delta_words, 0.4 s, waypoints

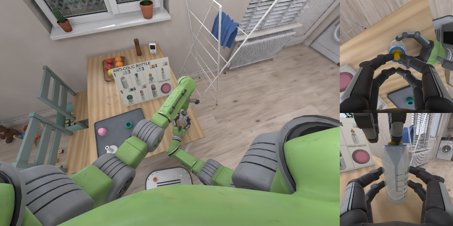R 96 802 408, 30 6 95, 95 0 -30, 50, tips 18 -33 146, 18 32 146, -18 32 146, -18 -33 146. L 80 714 416, 0 100 0, -16 0 -99, 12, tips 18 15 147, 18 -13 146, -18 -8 146, -18 7 146. Base. Camera 1615, 0 87 49, 100 0 0

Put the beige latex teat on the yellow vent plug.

R right 0 close 14t500510498i500485497m500485497r500515497 L left 8 up 26 near 1 tipaway 0 open 10t500506500i500494500m500490500r500510500 B500500500
